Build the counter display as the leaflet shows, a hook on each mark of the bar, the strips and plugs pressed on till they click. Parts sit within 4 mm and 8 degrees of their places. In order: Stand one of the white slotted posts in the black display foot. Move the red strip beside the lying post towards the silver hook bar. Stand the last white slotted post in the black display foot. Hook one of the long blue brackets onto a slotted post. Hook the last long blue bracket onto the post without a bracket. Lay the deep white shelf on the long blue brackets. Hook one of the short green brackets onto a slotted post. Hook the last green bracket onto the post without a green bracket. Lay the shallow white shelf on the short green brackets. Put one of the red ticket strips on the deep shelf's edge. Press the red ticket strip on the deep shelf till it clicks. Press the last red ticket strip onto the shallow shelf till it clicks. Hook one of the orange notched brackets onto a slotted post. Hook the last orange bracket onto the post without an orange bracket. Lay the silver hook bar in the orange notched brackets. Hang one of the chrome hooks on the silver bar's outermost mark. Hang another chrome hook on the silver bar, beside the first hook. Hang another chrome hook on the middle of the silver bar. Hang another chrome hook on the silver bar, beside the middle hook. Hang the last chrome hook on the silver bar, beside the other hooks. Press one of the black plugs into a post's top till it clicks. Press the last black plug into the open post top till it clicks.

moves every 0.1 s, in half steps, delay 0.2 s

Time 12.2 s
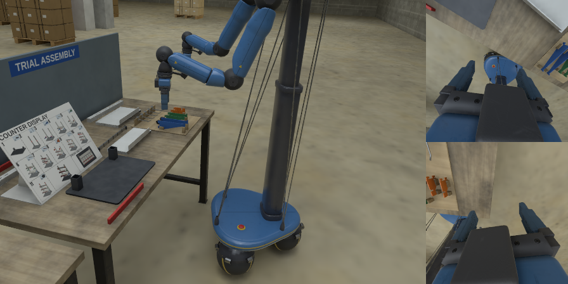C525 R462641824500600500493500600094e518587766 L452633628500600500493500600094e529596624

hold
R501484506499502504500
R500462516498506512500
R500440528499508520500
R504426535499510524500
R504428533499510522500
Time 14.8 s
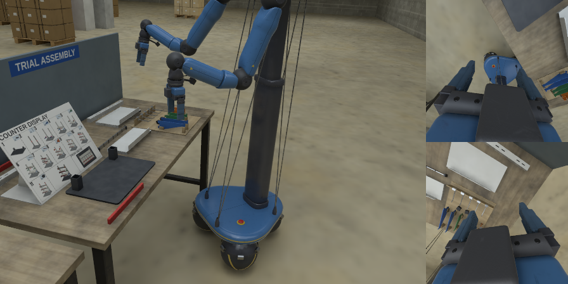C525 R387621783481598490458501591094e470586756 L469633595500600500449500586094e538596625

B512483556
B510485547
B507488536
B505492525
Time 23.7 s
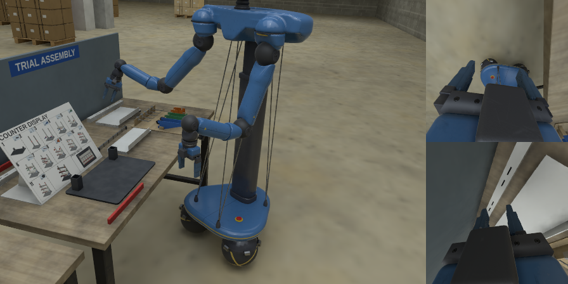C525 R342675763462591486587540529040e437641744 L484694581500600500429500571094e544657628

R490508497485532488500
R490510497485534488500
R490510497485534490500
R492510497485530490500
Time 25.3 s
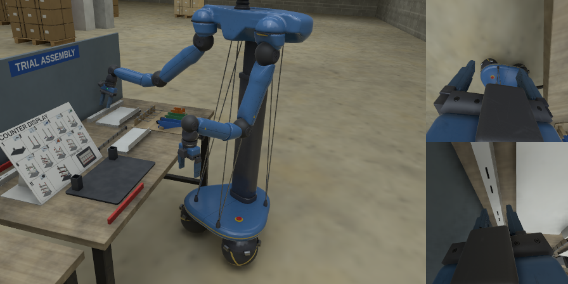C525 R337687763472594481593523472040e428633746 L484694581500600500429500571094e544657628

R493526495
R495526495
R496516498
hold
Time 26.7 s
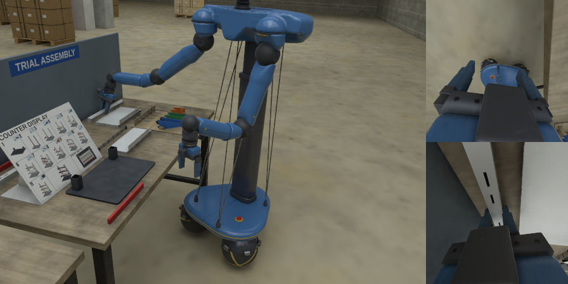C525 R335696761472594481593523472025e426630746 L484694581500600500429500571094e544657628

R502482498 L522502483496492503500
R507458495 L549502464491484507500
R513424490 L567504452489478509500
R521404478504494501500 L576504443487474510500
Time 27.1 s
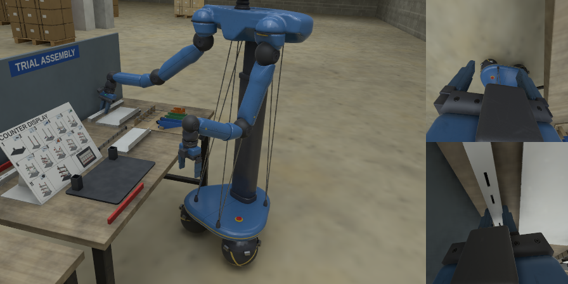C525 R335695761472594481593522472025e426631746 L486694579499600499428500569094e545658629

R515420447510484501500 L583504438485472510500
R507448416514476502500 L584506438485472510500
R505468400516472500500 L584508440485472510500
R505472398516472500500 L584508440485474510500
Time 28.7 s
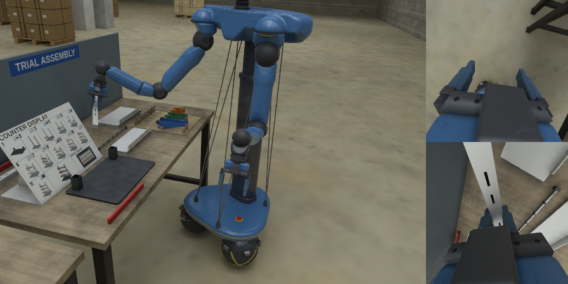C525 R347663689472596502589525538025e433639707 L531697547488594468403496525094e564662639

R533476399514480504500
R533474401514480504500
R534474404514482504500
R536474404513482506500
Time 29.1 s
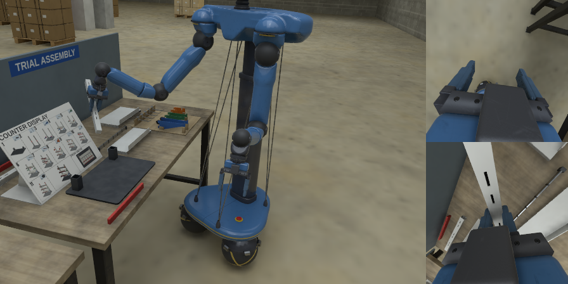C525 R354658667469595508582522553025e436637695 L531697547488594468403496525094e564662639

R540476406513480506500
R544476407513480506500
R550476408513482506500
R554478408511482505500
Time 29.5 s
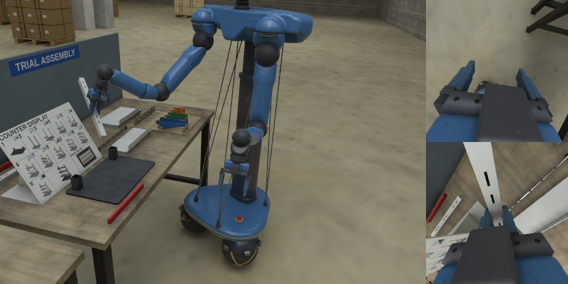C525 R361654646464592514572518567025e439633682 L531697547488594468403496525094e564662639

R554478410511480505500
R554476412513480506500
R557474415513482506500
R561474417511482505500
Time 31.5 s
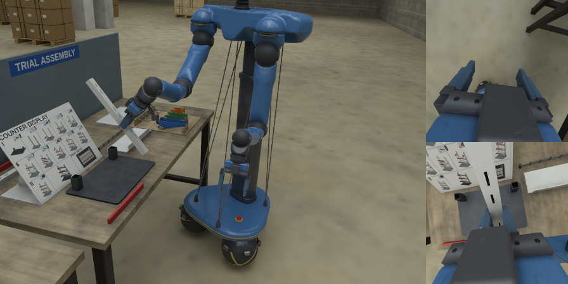C525 R414641584442580516526500597025e469617648 L531697547488594468403496525094e564662639

hold
hold
hold
R480494518507498509500
R455494537514496518500
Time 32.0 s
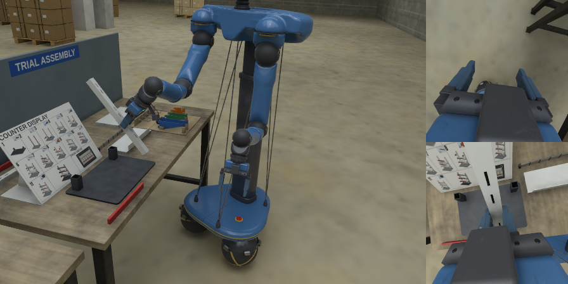C525 R414641584442580516526500597025e470617648 L531697547488594468403496525094e564662639

R435496548517496522500
R426496555521496525500
R424496559523496527500
R426498559523494529500
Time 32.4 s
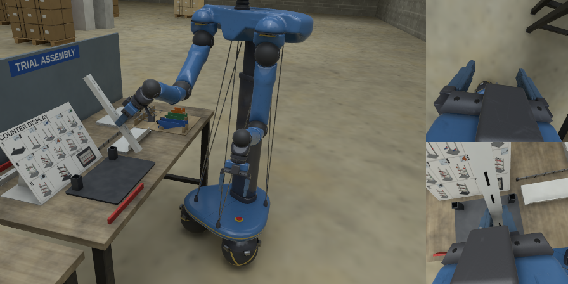C525 R405641591434572521524494597025e468621651 L531697547488594468403496525094e564662638

R428498557521494527500
R437502550519496525500
R458512533514498518500
R480524516507498509500
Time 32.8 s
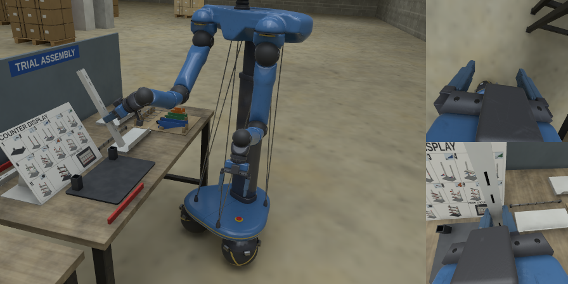C525 R386641605419551529522480596025e464630660 L531697547488594468403496525094e564662638

R494520503
R498512500
R498504498
R496502498
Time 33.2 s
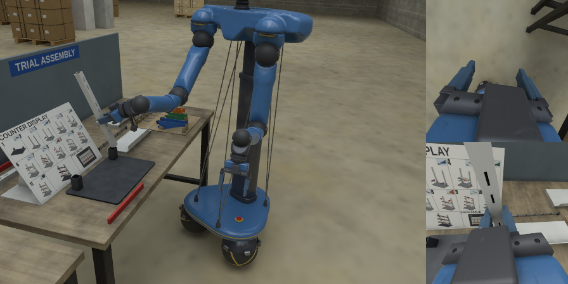C525 R382646608416545531522477595025e464632662 L531697547488594468403496525094e564662639

R493498495
R489496493
R489496493
R492494497499500504500
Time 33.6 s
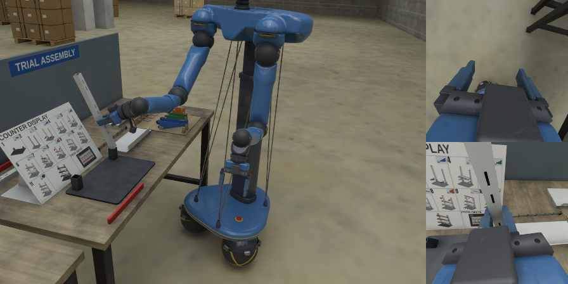C525 R380647607416545530522477595025e463631661 L531697547488594468403496525094e564662639

R505492505494500513500
R519490510487500521500
R527492513485500522500
R528494514487500523500
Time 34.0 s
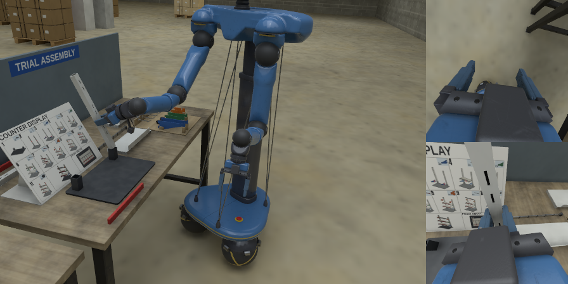C525 R379646607415543531523478595025e463630661 L531697547488594468403496525094e564662639

R528498514487500521500
R527502513488500519500
R525504511490500515500
R521504511493500511500
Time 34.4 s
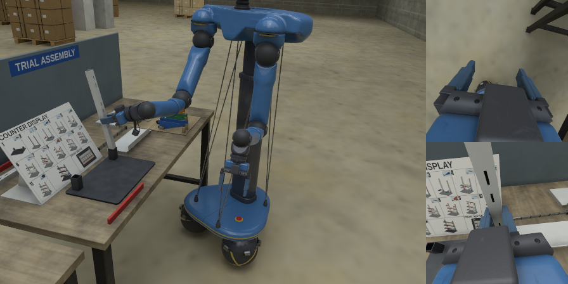C525 R385646610409532527525490596025e468638667 L531697547488594468403496525094e564662639

R519508508495500507500
R515510506497500506500
R512508504
R506504501500500500500
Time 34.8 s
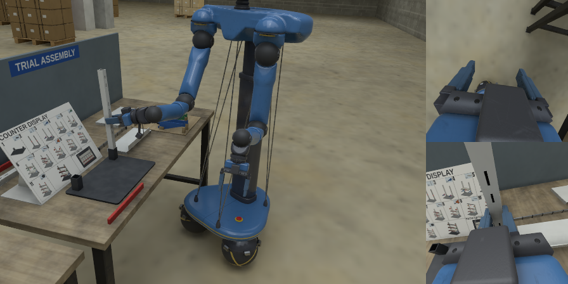C525 R389648612406524525526499597025e473644672 L531697547488594468403496525094e564662638

R504502501
hold
hold
R502512500
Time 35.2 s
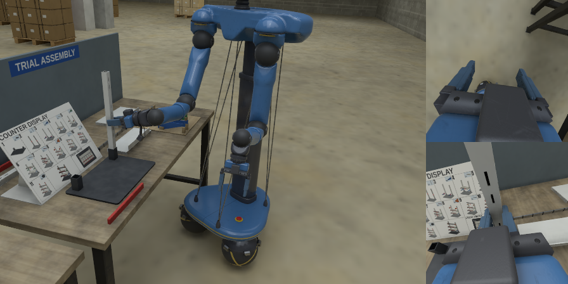C525 R390649613406523525526500597025e473644672 L531697547488594468403496525094e564662638

R502526502
R502528502
R502524502
R502522500
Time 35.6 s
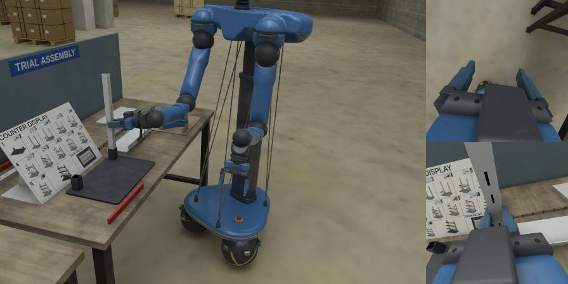C525 R390652613406523525526500597025e473644672 L531697547488594468403496525094e564662639

R502520500
R502516500
R502512502
R502504502
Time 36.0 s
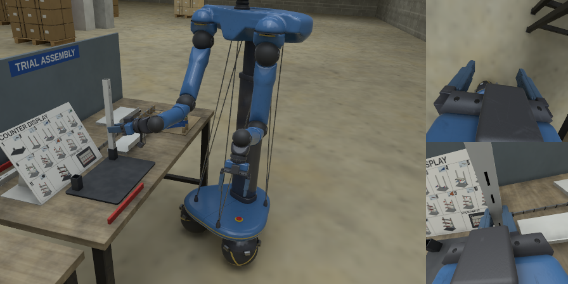C525 R390658613406524525526500597025e473644673 L531697547488594468403496525094e564662639

hold
hold
R500498500500500502500
hold
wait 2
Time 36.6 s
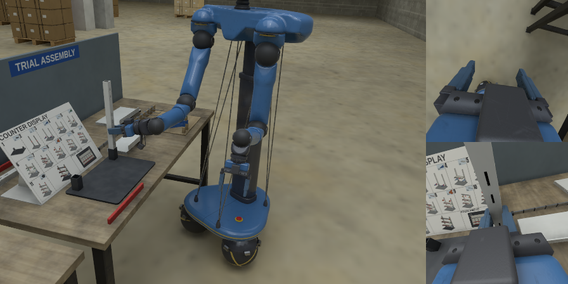C525 R390659613406523525526500597025e473644673 L531697547488594468403496525094e564662639

R500500502500500500530
hold
hold
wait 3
R502498498
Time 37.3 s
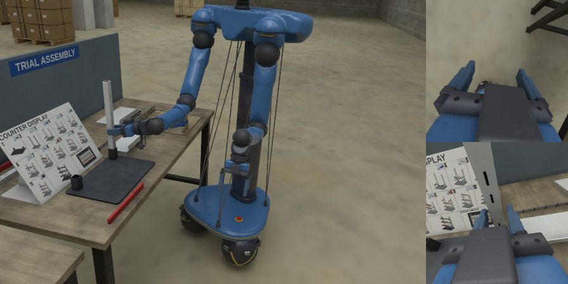C525 R390659613406523525526500597050e473644673 L531697547488594468403496525094e564662639

R521496493500500498500
R546494488501500496500
R561486496496502498500
R566480506492502499500
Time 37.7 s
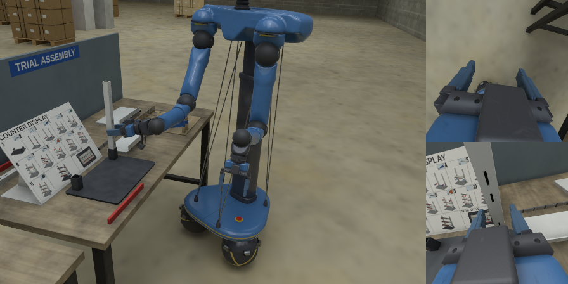C525 R392659612406524525526500597055e474644672 L531697547488594468403496525094e564662639

R543480540482504498500
R512482576470508496500
R492482598464510495500 L500498502
R485480599465510493500
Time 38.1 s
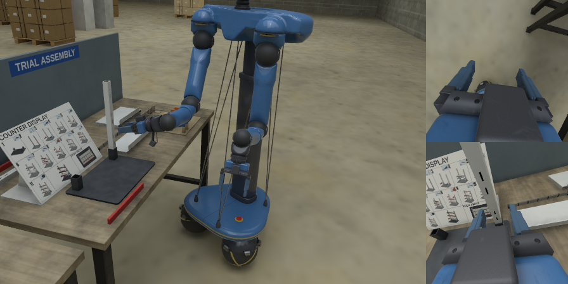C525 R404656615407527524527506596055e479648677 L531697547488594468403496525094e564662639

R482478594465508493500
R478474592464508495500
R473472585465510493500
R466472576465508493500
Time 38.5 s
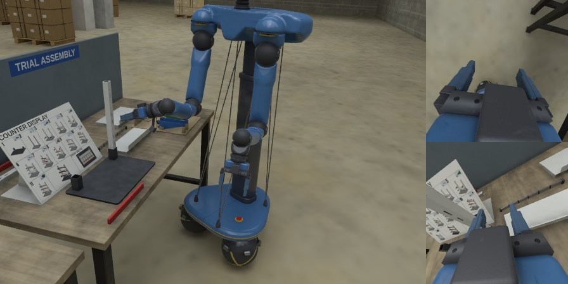C525 R402652636410538521534530589055e480656693 L531697547488594468403496525094e564662639

R463472572465508493500
R462472574465508491500
R461470572465506491500
R457468567467506492500
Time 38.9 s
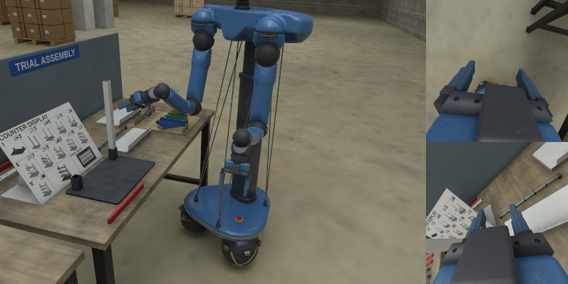C525 R395646653413548514541551576055e480659703 L531697547488594468403496525094e564662639

R452466562467508492500
R448464558465508489500
R447464554465506489500
R447462552465506489500
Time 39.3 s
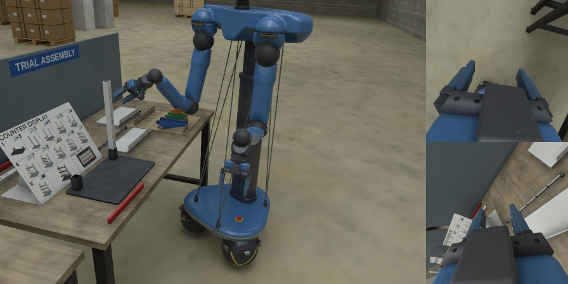C525 R385639668418556504548566558055e475659707 L531697547488594468403496525094e564662639

R445458549465506489500
R446456547465506489500
R444458545465506489500
R444460543465508488500
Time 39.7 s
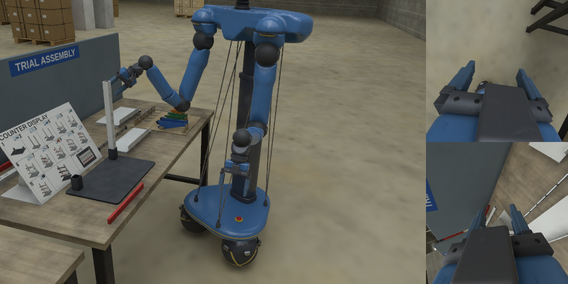C525 R373631679423563492556574536055e462656708 L531697547488594468403496525094e564662639

R446458542465508488500
R447456540465506488500
R445456537467506488500
R443454535467506488500
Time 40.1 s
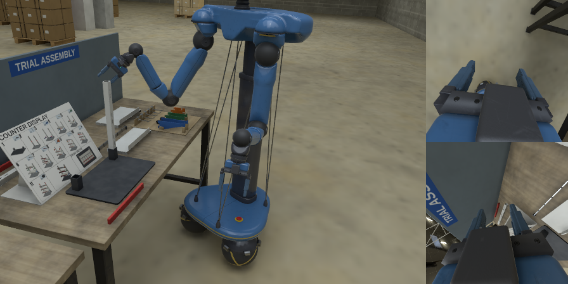C525 R361622689428566478565575512055e446649712 L531697547488594468403496525094e564662639

R443454535465506488500
R445456535466508486500
R447458536466508486500
R447458534468508486500
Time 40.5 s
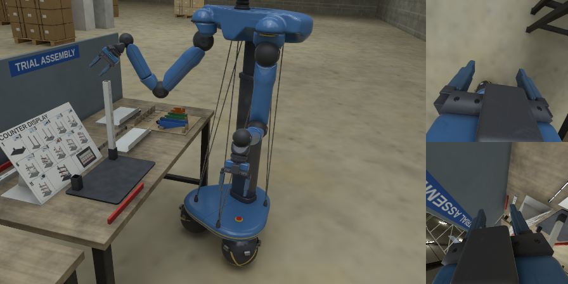C525 R348612697433565465572569490055e432640720 L531697547488594468403496525094e564662639

R449456534468508486500
R454456530467508488500
R462462525473508489500
R471472521479506491500
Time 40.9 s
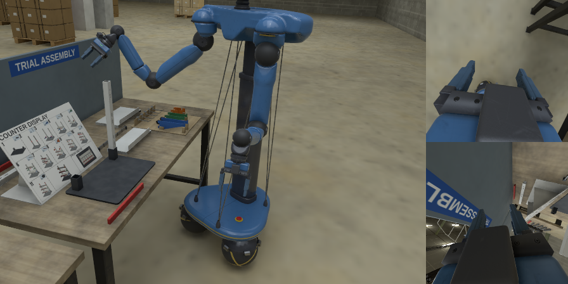C525 R337603704438562452578554470055e421629729 L531697547488594468403496525094e564662639

R484484512489504495500
R495494505
hold
hold
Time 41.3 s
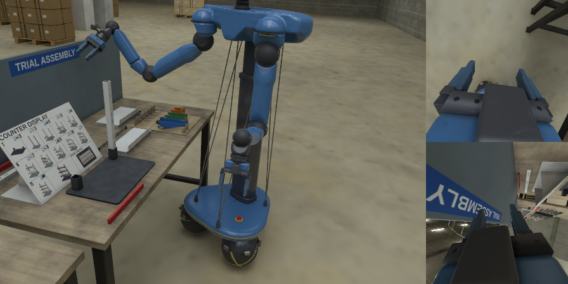C525 R330597709441559445580543459055e417622734 L531697547488594468403496525094e564662639

hold
hold
R498500498
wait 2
R500500500
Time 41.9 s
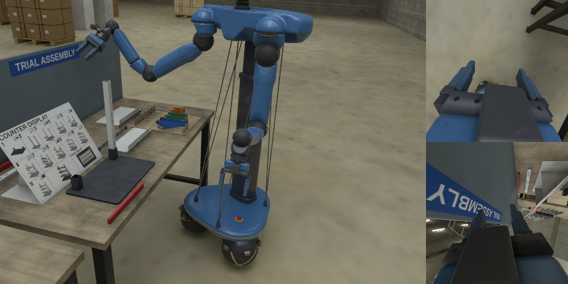C525 R330597708440559445580543458055e417622734 L531697547488594468403496525094e564662639

hold
hold
B502501501
B506502503
B512504505
